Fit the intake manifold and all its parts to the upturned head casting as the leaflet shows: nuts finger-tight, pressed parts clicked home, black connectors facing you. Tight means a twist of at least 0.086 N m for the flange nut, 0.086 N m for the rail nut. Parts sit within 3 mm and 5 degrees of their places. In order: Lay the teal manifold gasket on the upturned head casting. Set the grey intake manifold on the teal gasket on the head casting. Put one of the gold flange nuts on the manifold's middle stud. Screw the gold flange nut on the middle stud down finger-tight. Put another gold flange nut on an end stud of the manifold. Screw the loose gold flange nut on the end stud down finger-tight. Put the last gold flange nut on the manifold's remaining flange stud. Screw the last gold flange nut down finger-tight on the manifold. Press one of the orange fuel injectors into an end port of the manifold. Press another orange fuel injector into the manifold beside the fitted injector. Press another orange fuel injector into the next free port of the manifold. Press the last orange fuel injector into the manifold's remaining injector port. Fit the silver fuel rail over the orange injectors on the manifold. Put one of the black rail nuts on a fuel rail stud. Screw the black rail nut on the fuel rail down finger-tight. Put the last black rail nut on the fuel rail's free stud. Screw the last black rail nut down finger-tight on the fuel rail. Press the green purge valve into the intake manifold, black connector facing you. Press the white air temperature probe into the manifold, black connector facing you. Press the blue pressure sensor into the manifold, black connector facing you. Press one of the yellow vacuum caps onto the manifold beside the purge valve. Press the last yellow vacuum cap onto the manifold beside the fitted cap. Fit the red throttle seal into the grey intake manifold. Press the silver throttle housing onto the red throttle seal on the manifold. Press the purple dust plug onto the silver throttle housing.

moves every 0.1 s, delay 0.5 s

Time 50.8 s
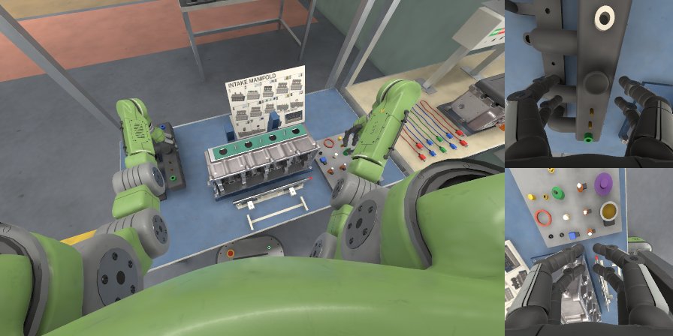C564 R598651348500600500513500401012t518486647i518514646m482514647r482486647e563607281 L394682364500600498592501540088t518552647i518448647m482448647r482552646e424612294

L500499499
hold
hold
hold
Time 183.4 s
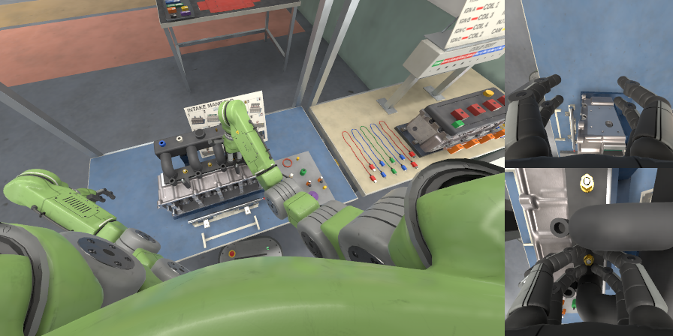C564 R477671348488599495468500595008t518488646i518512647m482512647r482489646e524630288 L361672289501600500468500595084t518550646i518450647m482450647r482550647e426623251

R496500485492499500500t500501500i500496499m500493499r500501500
R495501482491499500500i500494498m500491498
R494502483i500491497m500487497
R494503485496498501500i500487496m500483496
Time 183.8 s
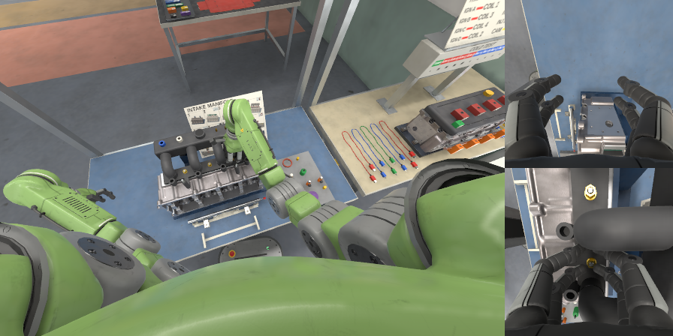C564 R476670347482598490468504595010t518488647i518514647m482515647r482488646e525631289 L361672289500600500468500595084t518550646i518450647m482450647r482550647e426623250

Ri500485495m500480495
Ri500483494m500477494
R493503485i500481493m500475492
R494503485496498500500i500479492m500473491
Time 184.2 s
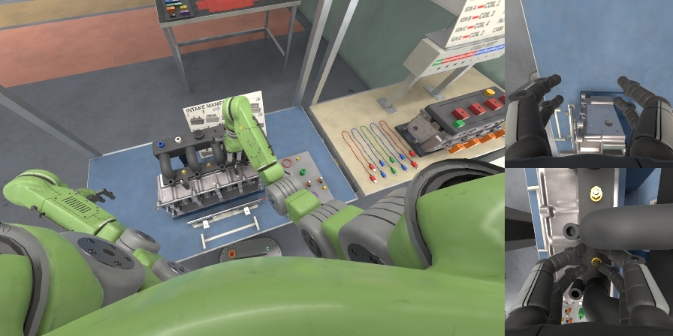C564 R475669343482597482469512594015t518489647i518520649m482523649r482489646e523629289 L360672288500600500468500595084t518550646i518450647m482450647r482550647e425622249

R496503484496498499500i500478491m500471490
R498504484496497497500i500476491m500469489
R500504485497497496500i500476490m500467488
R502504488499498496500i500475490m500464486
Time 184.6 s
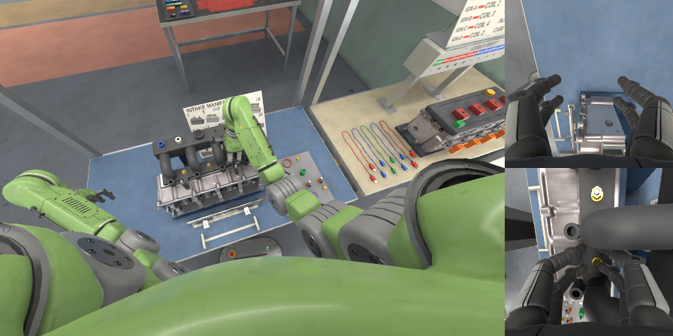C564 R476669343482597482469512594016t518489647i518520649m482523649r482489646e523629289 L360672288500600500468500595084t518550646i518450647m482450647r482550647e425622249

R504504492502499496500i500475490m500462485
R505504496504499494500i500476490m500461483
R505504501506499493500i500500501m500459481
R502504505509500493500i500509504m500460480
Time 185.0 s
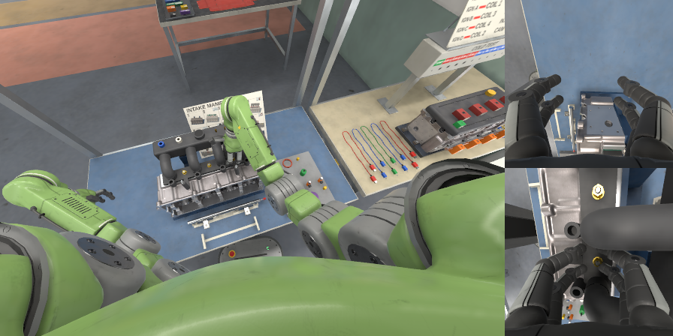C564 R477669343487598482468513594013t518489647i518517648m482524650r482489646e523627288 L361672287500600500468500595084t518550646i518450647m482450647r482550647e426622248

R499501511511500494500i500511505m500497499
R498501509507500497500i500509503m500515507
R499500505503500499500m500519509
Rm500515506
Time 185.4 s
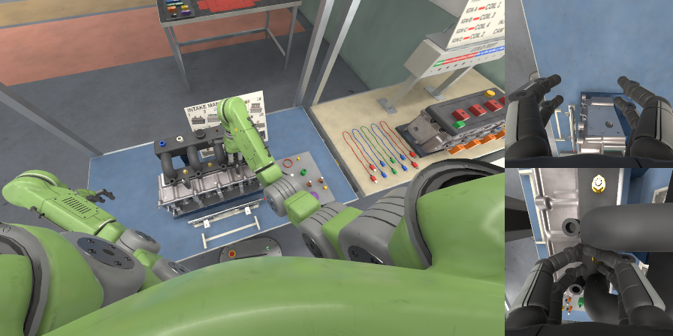C564 R479670345495599489468509594000t518487647i518499642m482499642r482488647e523628289 L361672288501600500468500595084t518550646i518450647m482450647r482550647e427622250

hold
hold
hold
R501494498t500497500i500503500m500504500r500497500
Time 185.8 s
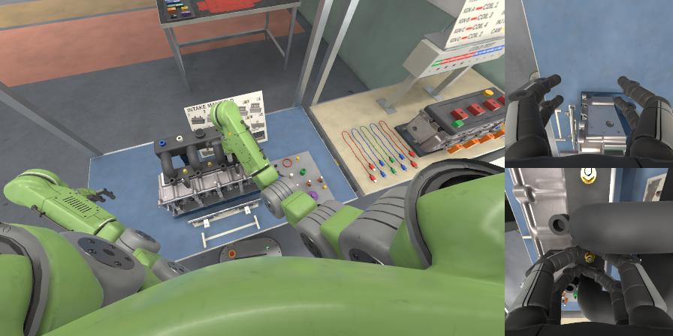C564 R478671349500600499468501595005t518489647i518509646m482500642r482486647e521629289 L361672289501600500468500595084t518550646i518450647m482450647r482550647e426623251

R501488499t500493500i500507500m500507500r500493500
R502476499m500507500
R504465499500499500500
R509458498500496500500
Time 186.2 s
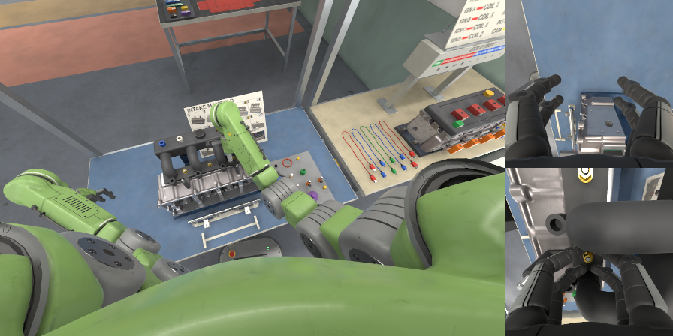C564 R478671349500600500468500595006t518489647i518511646m482510646r482489646e521629288 L361672289500600500468500595084t518550646i518450647m482450647r482550647e426623250

R516458497500493500500
R529470495500488500500
R540488493499483500500
R549509493499478499500
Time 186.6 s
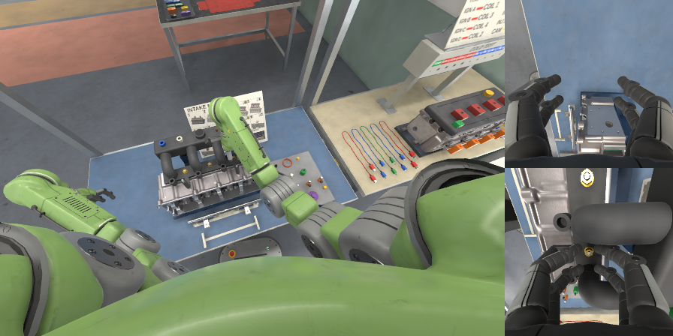C564 R478664349500600500468500595018t518483647i518517646m482517646r482483646e521627289 L361672289501600500468500595084t518550646i518450647m482450647r482550647e426623250

R554524493499475499500
R555533492499475499500
R553537492500476499500
R552540492500477499500
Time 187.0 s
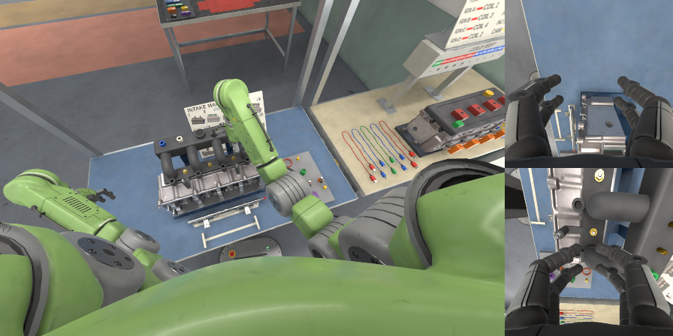C564 R487650348500600501456499590020t518482647i518518646m482518646r482482647e524616287 L361672289501600500468500595084t518550646i518450647m482450647r482550647e427622251

R551541492500477500500
R551541492500477500500
R550540492500478499500
R550540492500478499500
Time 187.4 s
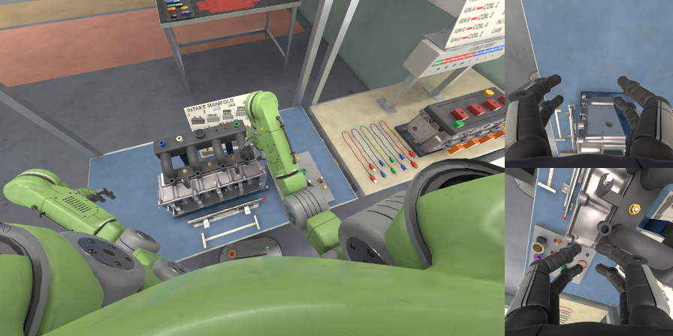C564 R508660345500600500428500569020t518482647i518518646m482518646r482482647e535621279 L361672289501600500468500595084t518550646i518450647m482450647r482550647e426623251

R550540492501477499500
R551540492501477499500
R550540492501478500500
R551540493501478500500
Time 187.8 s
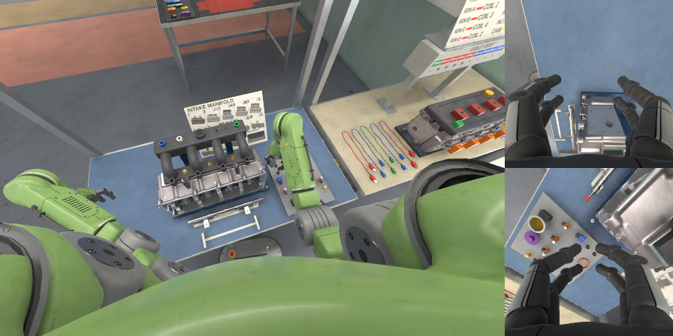C564 R529677342500600500409500541020t518482647i518518646m482518646r482482647e543629269 L361672289501600500468500595084t518550646i518450647m482450647r482550647e426623251

R550540493501478499500
R546536493500479498500
R539531494500482499500
R528521496501487499500
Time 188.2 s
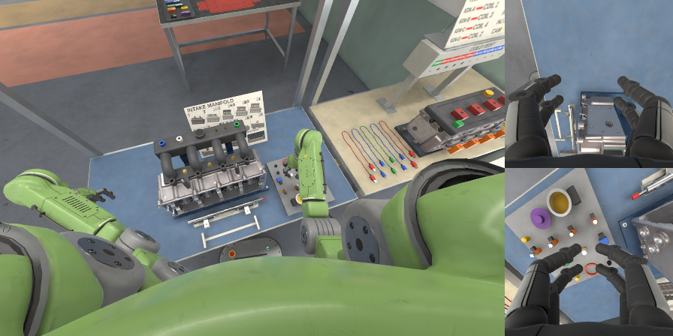C564 R550694339500600500400500509020t518482647i518518646m482518646r482482647e547634263 L361672289501600500468500595084t518550646i518450647m482450647r482550647e426623251

R518513497501492499500
R509506498
R504502499500499499500
hold
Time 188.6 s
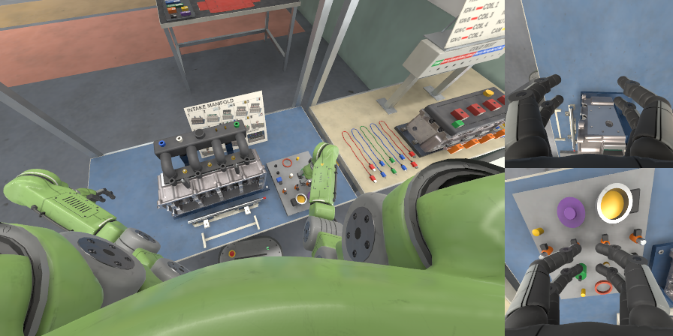C564 R570711336499600500402499478020t518482647i518518646m482518646r482482647e549637263 L360672289500600500468500595084t518550646i518450647m482450647r482550647e426623251

hold
hold
hold
hold
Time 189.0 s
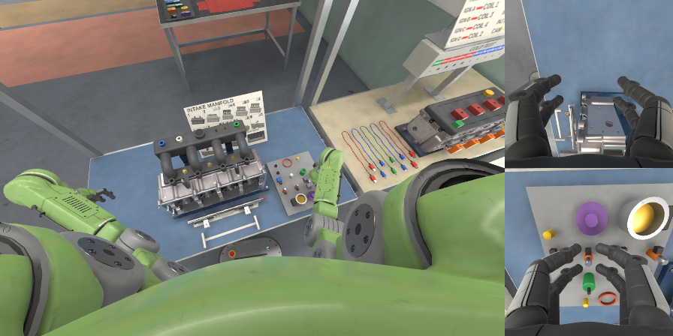C564 R576716336499600500405499468020t518482647i518518646m482518646r482482647e551637264 L360672289500600500468500595084t518550646i518450647m482450647r482550647e426623251

R500500500
hold
Re501482503
hold
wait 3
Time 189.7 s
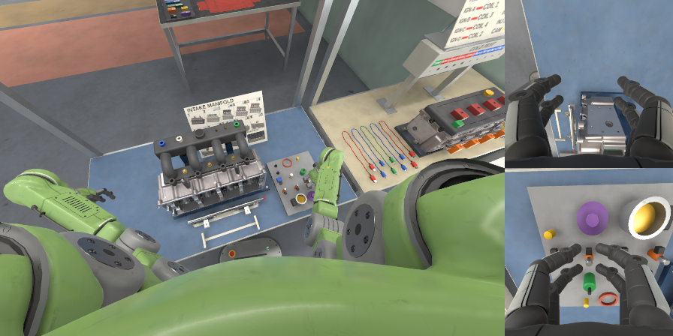C564 R576716336500600500405500468020t518482647i518518646m482518646r482482647e551637265 L360672289500600500468500595084t518550646i518450647m482450647r482550647e426623251

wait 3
R500502499
R500506500
R500511500
R500514500
R500512499
R500508499
R501504499
hold
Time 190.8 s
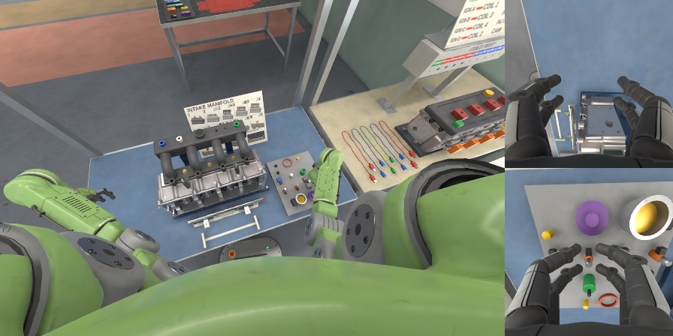C564 R576718336500600500405500468020t518482647i518518646m482518646r482482647e551638265 L360672289500600500468500595084t518550646i518450647m482450647r482550647e426623251

hold
Rt500503500i500498500m500498500r500503500
Rt500505500i500496500m500496500r500505500
Rt500505500i500496500m500496500
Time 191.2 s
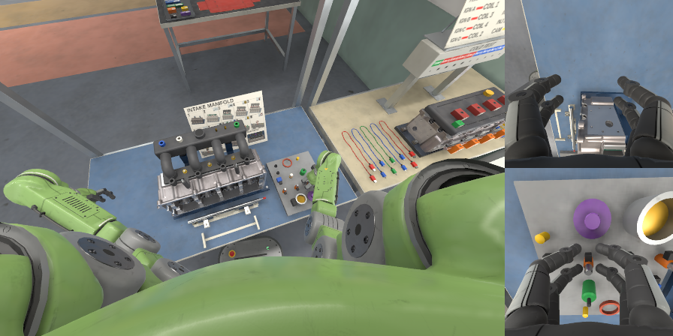C564 R576722336500600500405500468020t518482647i518518646m482518646r482482647e551638266 L360672289500600500468500595084t518550646i518450647m482450647r482550647e426623251

Rt500505500i500495500m500495500r500505500
Rt500505500i500495500m500495500r500505500
Rt500505500i500495500m500500501r500501500
R500500499t500505500i500495500m500501500
Rt500505500i500495500r500500499
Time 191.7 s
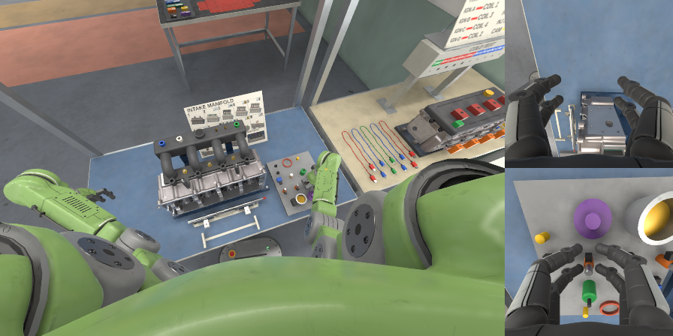C564 R576722336500600500405500468016t518485647i518516646m482517646r482484647e552638266 L360672289500600500468500595084t518550646i518450647m482450647r482550647e426623251

Ri500495500
Rt500502498i500497498m500494498r500506498
Rt500502498i500496497m500493498r500507498
hold
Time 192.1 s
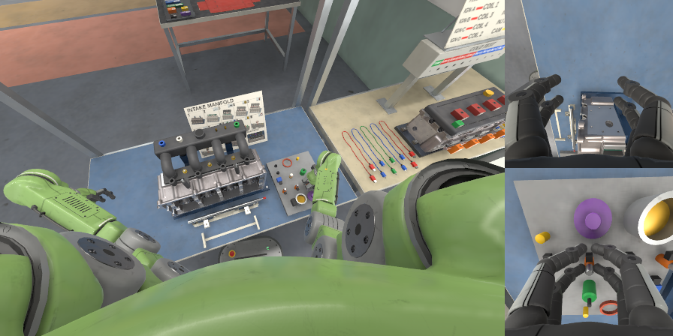C564 R576722336500600500405500468002t518492647i518510647m482514647r482487647e552638266 L360672289500600500468500595084t518550646i518450647m482450647r482550647e426623251

hold
R500494499
R500487500
R498476500
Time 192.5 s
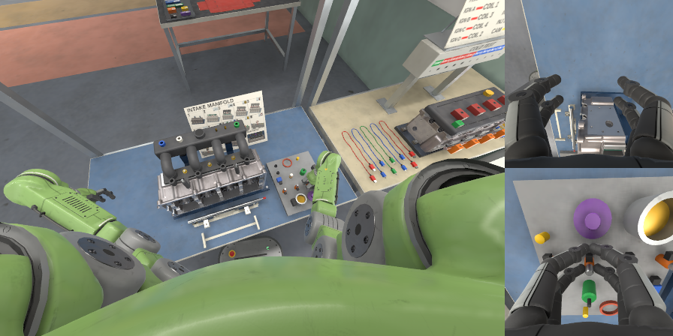C564 R576722336500600500405500468000t518494646i518507647m482514647r482487646e552638266 L360672289500600500468500595084t518550646i518450647m482450647r482550647e426623251

R493467500
R482460503501500501500
R469458504502500501500
R458457505502500502500
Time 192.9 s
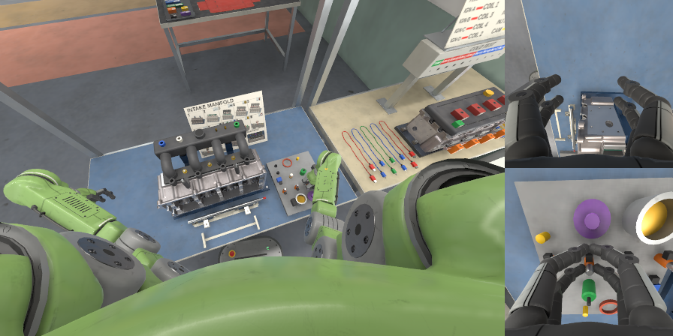C564 R576721336500600500405500468000t518494646i518507646m482513647r482488647e551638266 L360672289500600500468500595084t518550646i518450647m482450647r482550647e426623251

R450458506502500502500
R447458506502500502500
R446458504502500503500
R446458503
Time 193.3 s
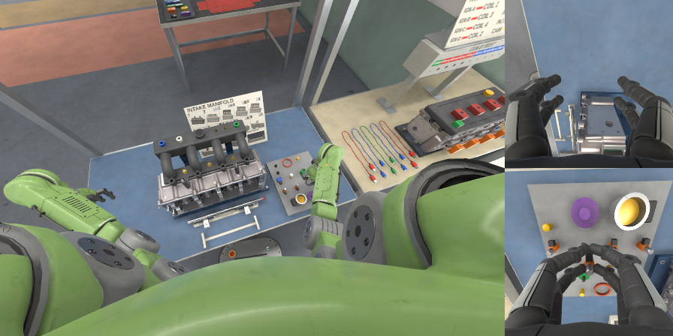C564 R571707337500600502405500468000t518494646i518507646m482513647r482488647e550637263 L360672289500600500468500595084t518550646i518450647m482450647r482550647e426623251

R446458502501500502500
R446458501501500502500
R446458499501500502500
R446459498501500502500
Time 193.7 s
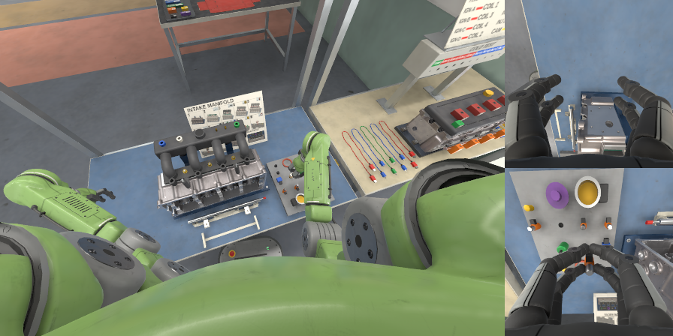C564 R550689340498600505405500468000t518494646i518507646m482513647r482488647e547634260 L361672289500600500468500595084t518550646i518450647m482450647r482550647e426623251

R446460497
R444462496500500502500
R443465495
R442470493
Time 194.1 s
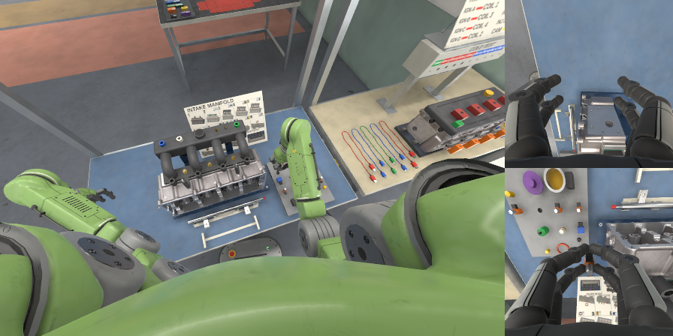C564 R527672340497600508405499468000t518494646i518507646m482513647r482488647e545630262 L361672289500600500468500595084t518550646i518450647m482450647r482550647e426623251

R440475491
R438481488
R437486486
R437490485499500500500
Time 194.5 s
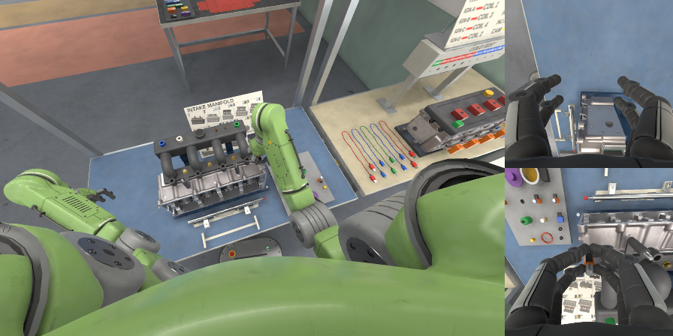C564 R504656339495600509405498469000t518494646i518507646m482513647r482488647e539624269 L361672289500600500468500595084t518550646i518450647m482450647r482550647e426623251

R437494483498500500500
R437497481498500500500
R437501480498500500500
R438507478498500500500
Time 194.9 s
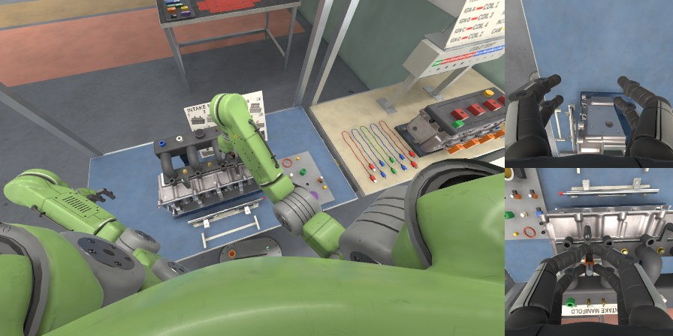C564 R478647335496600508405498469000t518494646i518507646m482513647r482488647e528617276 L361672289500600500468500595084t518550646i518450647m482450647r482550647e426623251

R440512477498499500500
R445517477498499500500
R452518479498500500500
R466515484
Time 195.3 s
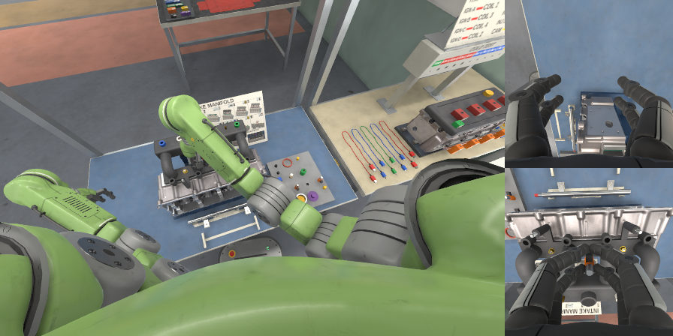C564 R448645327498600505405500469000t518494646i518507646m482513647r482488647e507612281 L361672289500600500468500595084t518550646i518450647m482450647r482550647e427623251

R480510489499500501500
R492505494
R498502498
hold
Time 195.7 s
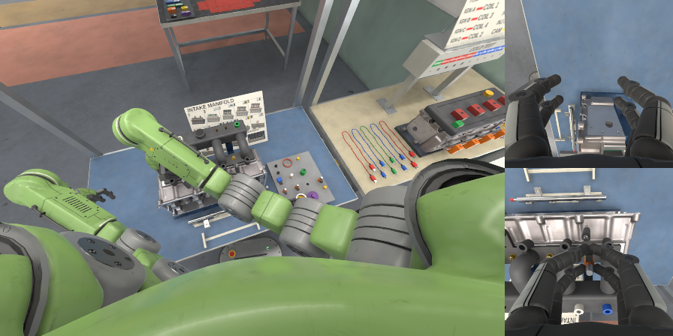C564 R427651319501600502405501468000t518494646i518507646m482513647r482488647e494610282 L361672289500600500468500595084t518550646i518450647m482450647r482550647e427623251

hold
R501500499
hold
hold
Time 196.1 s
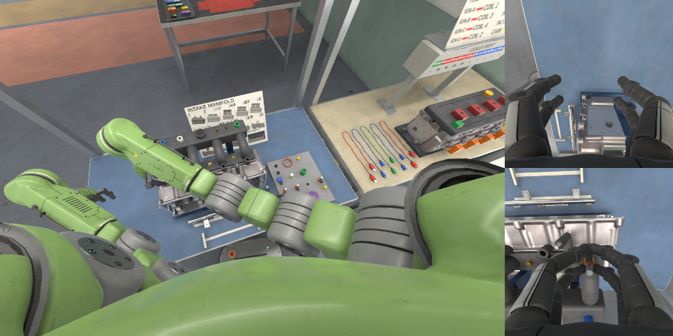C564 R419655315501600500405501469000t518494646i518507646m482513647r482488647e487607282 L361672289500600500468500595084t518550646i518450647m482450647r482550647e427623251

hold
hold
hold
hold
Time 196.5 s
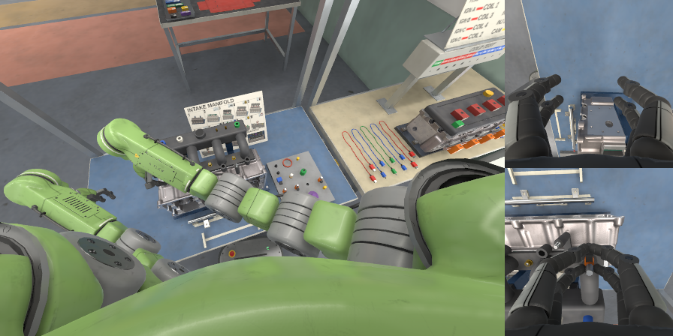C564 R419655315500600500405500469000t518494646i518507646m482513647r482488647e487607281 L361672289501600500468500595084t518550646i518450647m482450647r482550647e427623251

hold
R502500498
R503502498500501501500
R503506498
R503509499
R502510499
R501511499
R501511499
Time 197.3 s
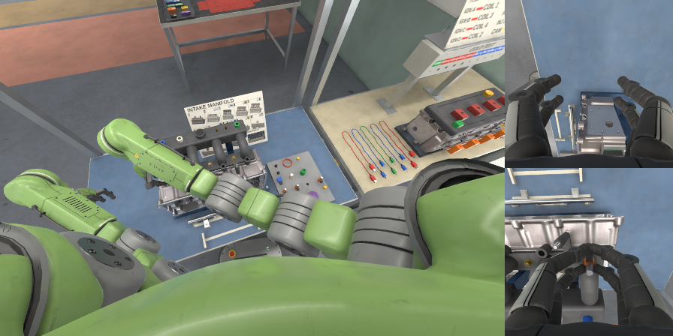C564 R419655315500600500405500469000t518494646i518507646m482513647r482488647e487608281 L361672289501600500468500595084t518550646i518450647m482450647r482550647e427623251

R501510499
R502508499
R503510498
R503510498499500499500
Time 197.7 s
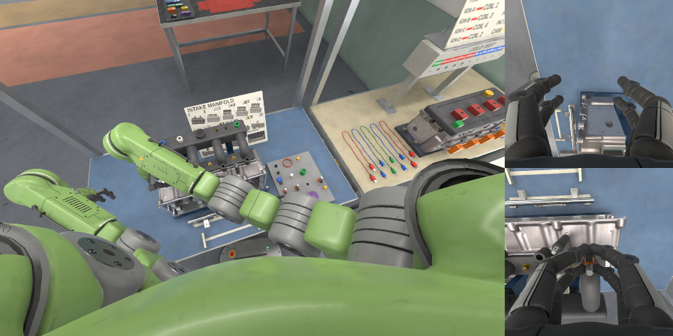C564 R419659315500600500405500469000t518494646i518507646m482513647r482488647e488610281 L361672289500600500468500595084t518550646i518450647m482450647r482550647e427623251

hold
R502507499
R502505499
R503501499
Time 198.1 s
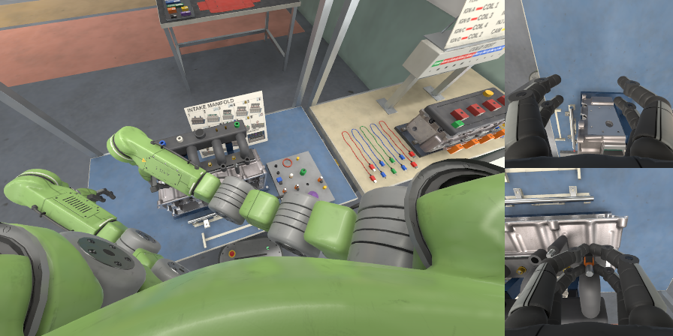C564 R419662315499600501405499469000t518494646i518507646m482513646r482488646e488611281 L361672289500600500468500595084t518550646i518450647m482450647r482550647e427623251

R503498499
R502497499
R502496499
hold
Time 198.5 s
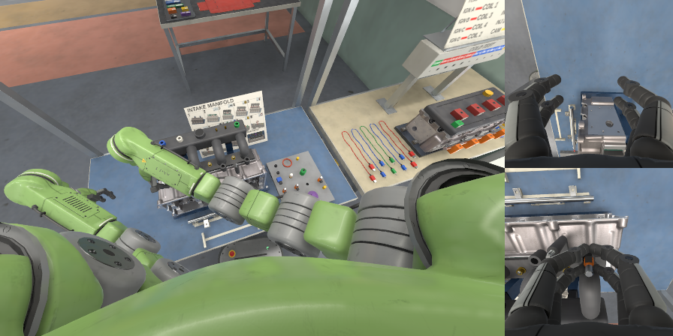C564 R418662316499600501405499470000t518494646i518507646m482512646r482487646e487611282 L361672290500600500468500595084t518550646i518450647m482450647r482550647e426623251

hold
hold
hold
Rt500501499i500498499m500495498r500504498
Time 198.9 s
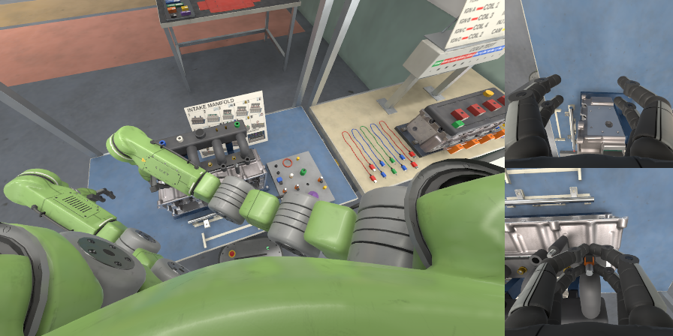C564 R419661315500600500405500470000t518494646i518507646m482513647r482488647e488611281 L361672289501600500468500595084t518550646i518450647m482450647r482550647e427623251

Rt500496500i500503500m500499499r500500499
Rt500490501i500509501m500503500r500495500
Rt500489501i500510501m500504500r500494500
Rm500504500
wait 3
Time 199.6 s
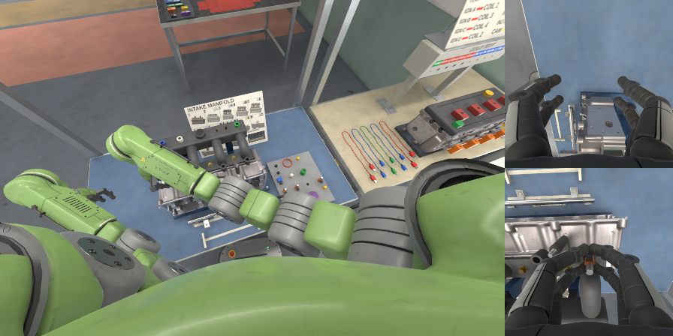C564 R419661315500600500405500469000t518493646i518508646m482514647r482488646e488610281 L361672289501600500468500595084t518550646i518450647m482450647r482550647e427623251

R501496499
R501491498
R502482499
R505474500
